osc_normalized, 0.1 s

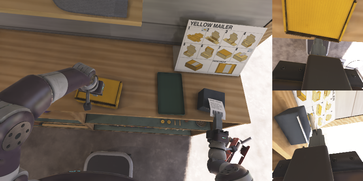R 413 -549 124, 98 -17 -2, 2 0 100, 0. L 474 41 159, 10 -1 -100, -12 -99 0, 0. Base. Camera 226 -101 844, 37 -6 -93, 5 -100 8

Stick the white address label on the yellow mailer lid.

[0.002, 0.124, 0.034, 0.005, 0.022, 0.006, 1.00, 0.053, 0.005, 0.002, 0.000, 0.000, 0.000, 1.00, 0.000, 0.000, 0.000]
